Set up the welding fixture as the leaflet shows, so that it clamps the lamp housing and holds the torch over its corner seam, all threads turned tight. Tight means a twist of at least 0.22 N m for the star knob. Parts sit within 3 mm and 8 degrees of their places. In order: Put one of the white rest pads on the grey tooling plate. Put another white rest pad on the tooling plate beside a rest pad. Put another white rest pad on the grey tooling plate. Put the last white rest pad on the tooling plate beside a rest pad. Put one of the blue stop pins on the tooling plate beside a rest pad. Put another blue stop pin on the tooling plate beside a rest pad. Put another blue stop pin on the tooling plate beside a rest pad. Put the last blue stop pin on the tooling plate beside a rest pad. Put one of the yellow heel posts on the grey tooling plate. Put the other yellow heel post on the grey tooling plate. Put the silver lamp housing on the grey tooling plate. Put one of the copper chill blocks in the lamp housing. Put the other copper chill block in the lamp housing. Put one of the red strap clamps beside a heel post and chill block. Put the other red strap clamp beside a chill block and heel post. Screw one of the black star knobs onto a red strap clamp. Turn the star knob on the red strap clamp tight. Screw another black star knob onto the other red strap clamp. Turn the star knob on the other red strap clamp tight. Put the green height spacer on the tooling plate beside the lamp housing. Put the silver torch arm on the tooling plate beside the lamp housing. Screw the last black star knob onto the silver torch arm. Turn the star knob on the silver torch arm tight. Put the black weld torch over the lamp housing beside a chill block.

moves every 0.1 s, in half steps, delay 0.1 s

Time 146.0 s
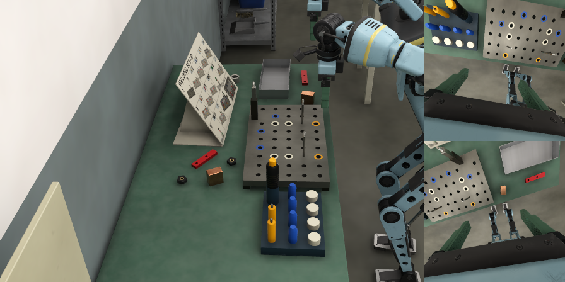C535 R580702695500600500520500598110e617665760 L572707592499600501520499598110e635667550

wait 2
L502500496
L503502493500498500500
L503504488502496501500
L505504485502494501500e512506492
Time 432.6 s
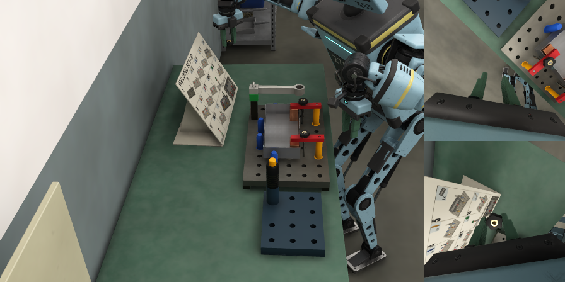C535 R505729735499600501579501561032e531693802 L588730576499600498462502592032e659705560

R533484388498430499500e461476415
R533488388498430499500e465478408
R534492390500432500500e469484403
R534494388500430500500e475486399
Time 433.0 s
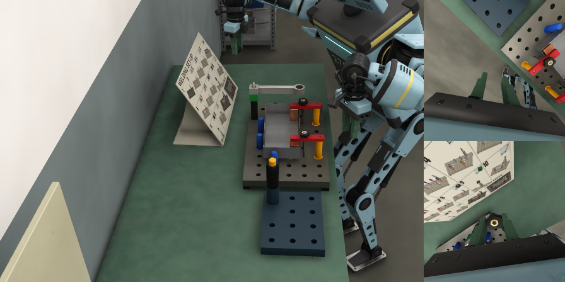C535 R513726710499600500536500593032e523688781 L588730576499600498462502592032e659704560

R534500388498430499500e481492400
R534506390498430499500e487498398
R530518397500436500500e491508402
R528528407500442500500e497510409
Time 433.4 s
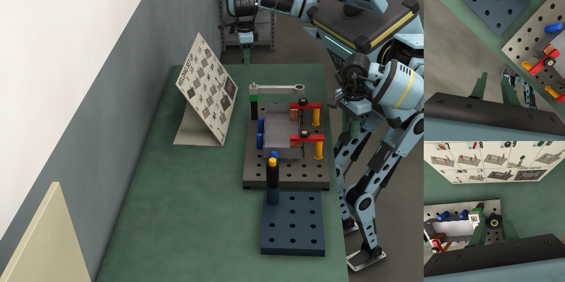C535 R520726686499600500484500599032e520688758 L588730576499600498462502592032e659704560

R519536438500462500500
R509536469497480501500
R501524492
hold
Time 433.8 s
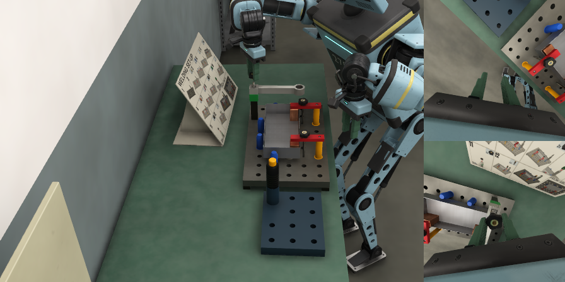C535 R524734674499600500459500591032e520691750 L588730576499600498462502592032e659704560

hold
hold
R502502501
hold
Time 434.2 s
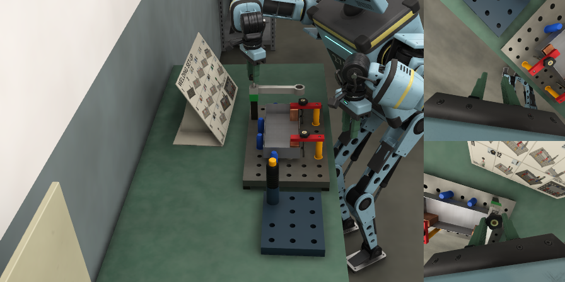C535 R524734674499600499460500591032e519691750 L588730576499600498462502592032e659704560

R499504502
R499506502
R500510500
R500510500
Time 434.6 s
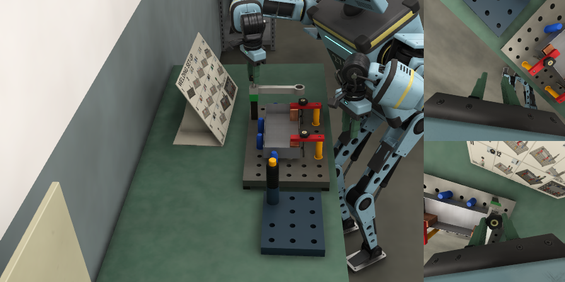C535 R524735674499600499460500592032e519692750 L588730576499600498462502592032e659704560

R500510500
R500510500
R500512500
R500512500
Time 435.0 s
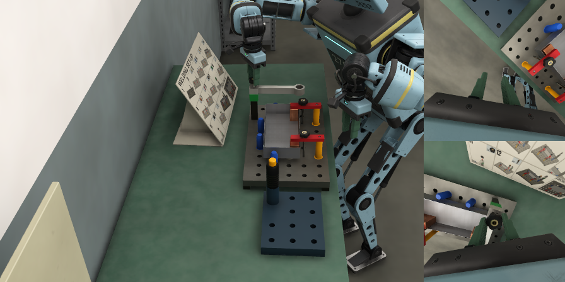C535 R524738674499600499460500592032e519693751 L588730576499600498462502592032e659704560

R500510500
R500510500
R500500500
hold
hold
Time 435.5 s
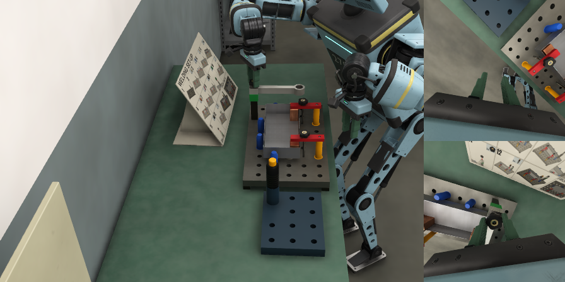C535 R523739674499600499460500592032e519694751 L588730576499600498462502592032e659704560

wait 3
R502500501500508500500
R502500501501544498500
R502500501501582498500
R502500501500600500500
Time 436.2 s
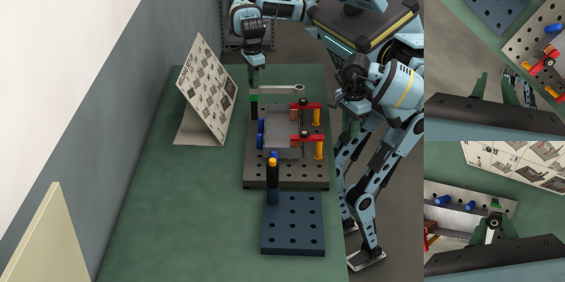C535 R523739674500600500482500598032e519693751 L588730576499600498462502592032e659704560

R502500501500602500500e504482500
R502500501501600498500
R502500501501602498500
R500500500500602500500
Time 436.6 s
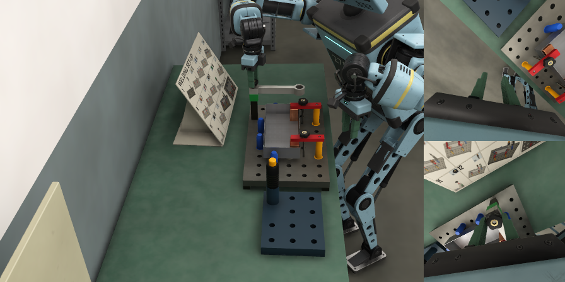C535 R523739674500600499556501583032e520690751 L588730576499600498462502592032e659705560

R500500500500602500500e505480502
R500500500498602499500
R500500500498602499500
R500500500501604498500
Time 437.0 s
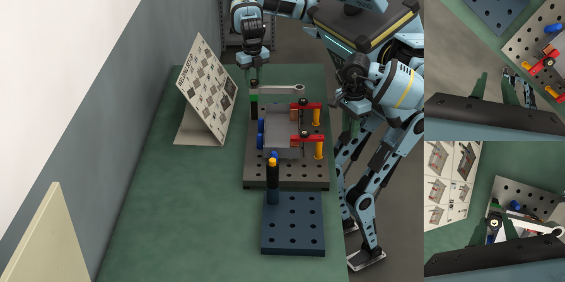C535 R523739674500600499598501520032e521687752 L588730576499600498462502592032e659704560

R500500500501604498500e507480499
R500500500498602499500
R500500500498602499500
R500500500499602497500
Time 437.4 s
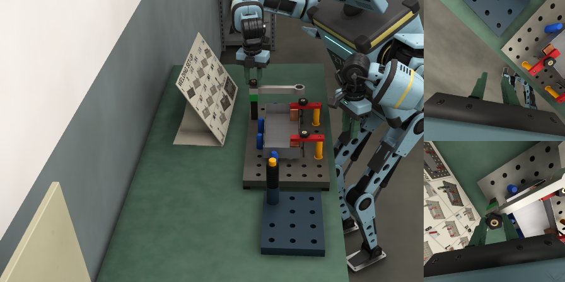C535 R524739674499600499588500453032e522683752 L588730576499600498462502592032e659705560

R500500500499604497500e510476498
R500500500499604497500
R500500500499602497500
R500498500498602499500
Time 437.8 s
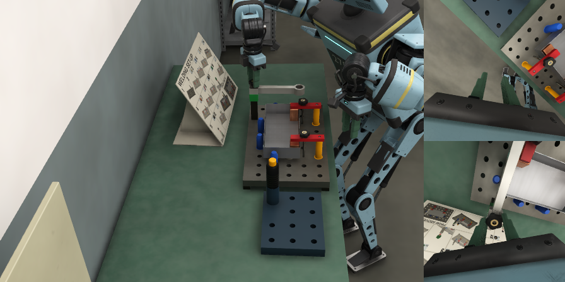C535 R524739674499600499521499402032e524678751 L588730576499600498462502592032e659705560

R500498500498602499500
R500498500498604499500e512474497
R500498500498604499500
R500498500498602499500
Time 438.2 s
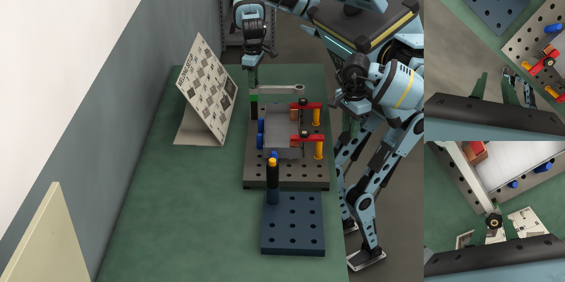C535 R524739674499600500445499416032e527673750 L588730576499600498462502592032e659704560

R498498499500594500511
R498498499499560502500
R499498502499522502500
hold
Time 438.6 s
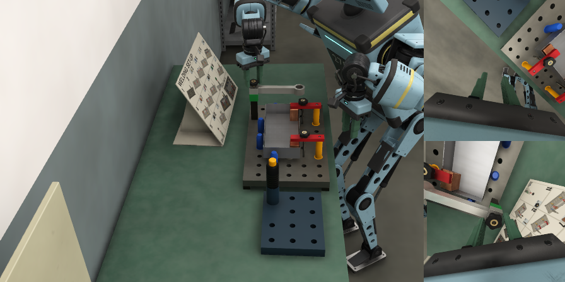C535 R523739674498600500410498456043e528670749 L588730576499600498462502592032e659704560

hold
hold
R501500498500456500500
R501500498500414500500e489518504
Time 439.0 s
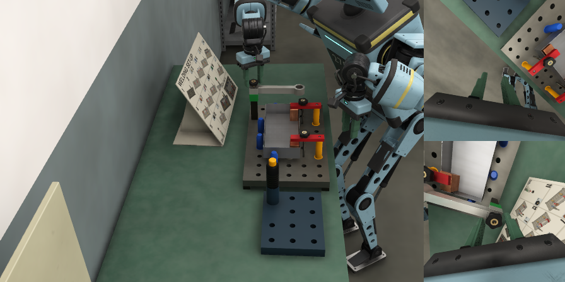C535 R524739674498600500411498454043e528671750 L588730576499600498462502592032e659704560

R500502500500400500500
R500500500500398500500
R500500500500398500500
R498500499500398500500e490520502
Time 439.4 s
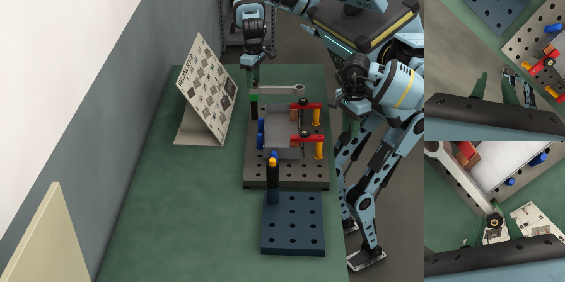C535 R524739674499600499468499405043e525676751 L588730576499600498462502592032e659704560

R500502500502400501500
R500502500499400502500
R502500501499398502500
R500500500500400500500
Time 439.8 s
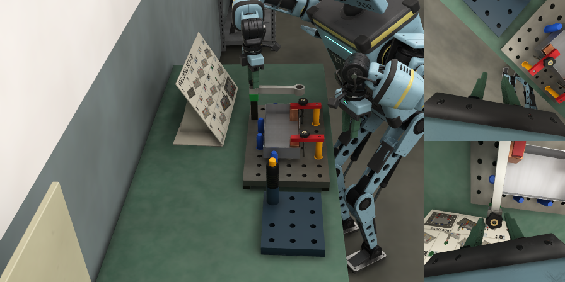C535 R523739674499600498543499410043e523681752 L588730576499600498462502592032e659704560

R501500498500400500500e494516499
R500500500500400500500
R502500501502398501500
R500502500500398500500
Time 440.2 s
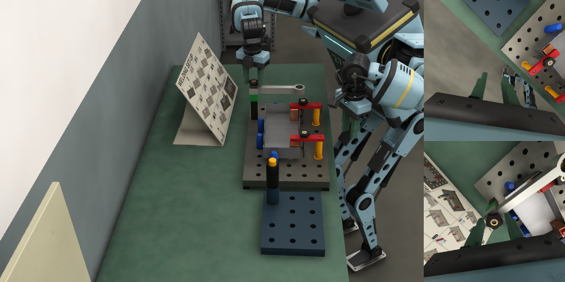C535 R524739674500600499594500465043e521685752 L588730576499600498462502592032e659704560

R500500500500400500500e496512498
R500500500500400500500
R500500500499400502500
R500500500499398502500
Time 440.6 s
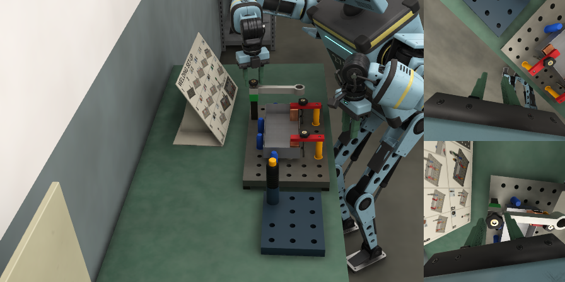C535 R524739674500600499592500540043e520689751 L588730576499600498462502592032e659705560

R500500500500398500500
R500502500502400501500e497512497
R500500500502400501500
R502500501500398500500
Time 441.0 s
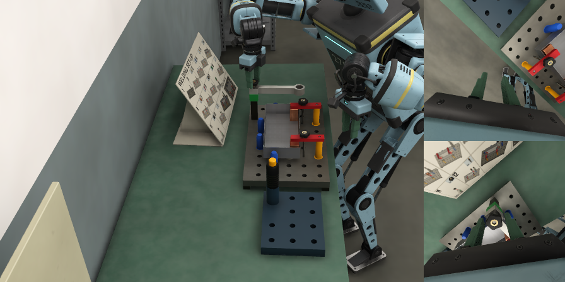C535 R523739674500600500537501593043e519692751 L588730576499600498462502592032e659705560

R500500500500398500500
R500500500500400500500e497508497
R500500500500400500500
R500500500500406500500
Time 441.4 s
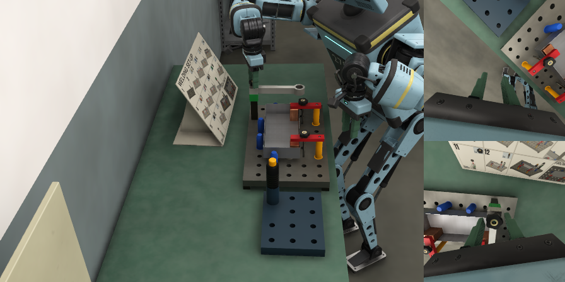C535 R524739674500600500471500596043e519694750 L588730576499600498462502592032e659704560

R500500500502440501500
hold
hold
R500500500500500500478
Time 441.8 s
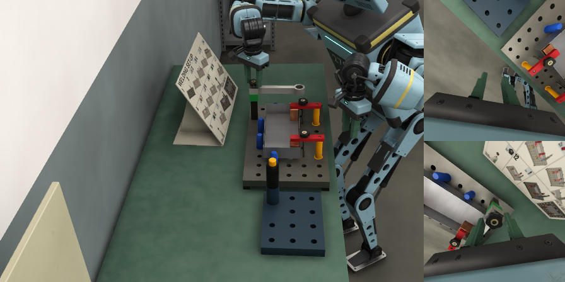C535 R524739674499600501432499573043e518696750 L588730576499600498462502592032e659704560

hold
hold
hold
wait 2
R500502500498544499500
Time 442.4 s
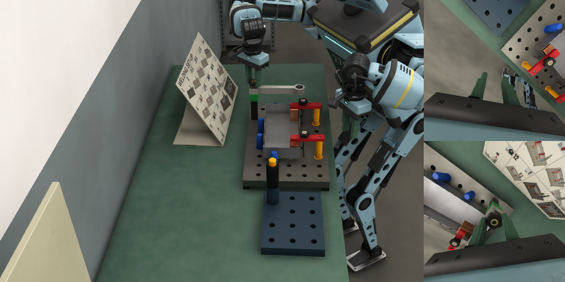C535 R523739674499600501431499573033e518696750 L588730576499600498462502592032e659704560

R500502500498586499500e500486504
R500502500500600500500
R500502500500602500500
R500502500498602499500
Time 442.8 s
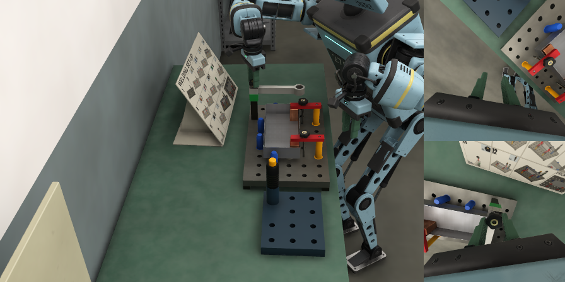C535 R524739674500600500486500599033e519693750 L588730576499600498462502592032e659704560

R500500500498600499500e503486508
R500500500500600500500
R500500500500600500500
R500500500498602499500
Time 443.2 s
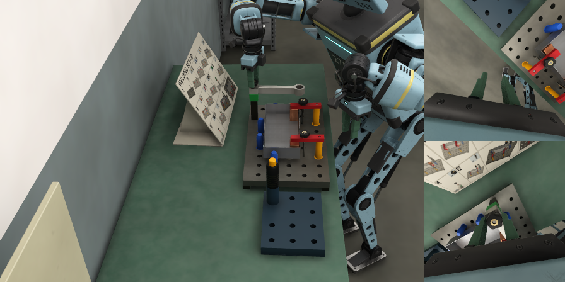C535 R524739674500600500559500581033e520690751 L588730576499600498462502592032e659705560

R500500500500600500500e505482504
R500500500500600500500
R500500500500602500500
R500500500500602500500
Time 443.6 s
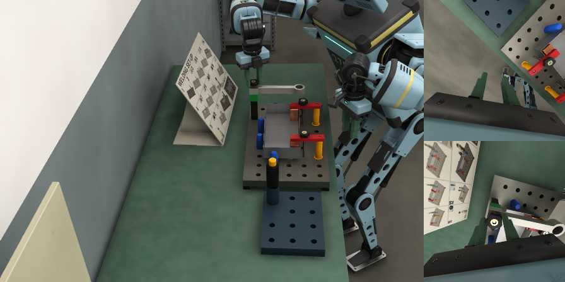C535 R524739674500600499599500517033e521687751 L588730576499600498462502592032e659704560

R500500500500602500500e507478503
R500500500500600500500
R500500500500600500500
R500500500500602500500
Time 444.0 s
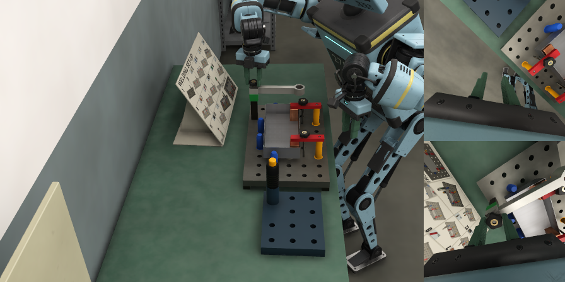C535 R523739674499600499588500452033e522684751 L588730576499600498462502592032e659705560

R500500500498602499500e508478501
R500500500498602499500
R500500500498602499500
R500500500498602499500
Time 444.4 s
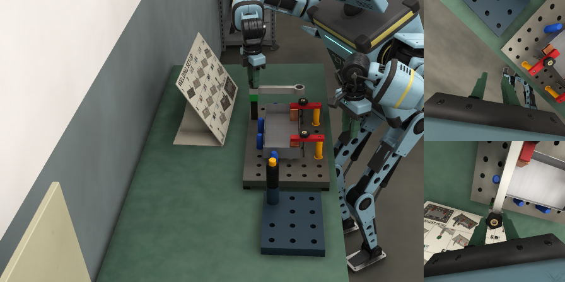C535 R523739674499600499519499402033e524678751 L588730576499600498462502592032e659704560

R500500500498602499500e512474497
R500500500498602499500
R500500500498600499500
R500500500498600499500
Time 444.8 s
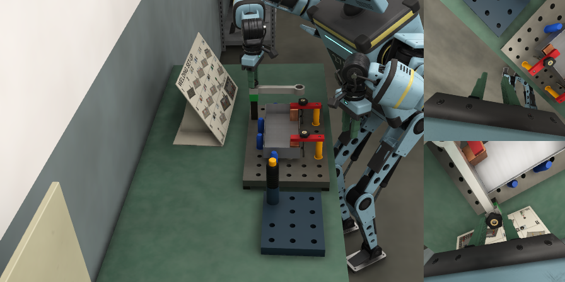C535 R523739674499600500445499416033e526673750 L588730576499600498462502592032e659704560

R500500500498594499510
R500500500500558500500
R500500500500520500500
hold
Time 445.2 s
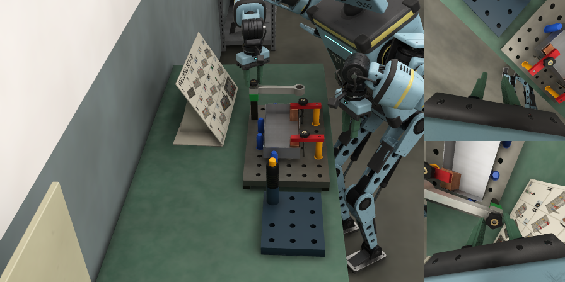C535 R524739674499600500410499457043e528670750 L588730576499600498462502592032e659704560

hold
hold
R500500500499456502500
R500500500499414502500e491516505
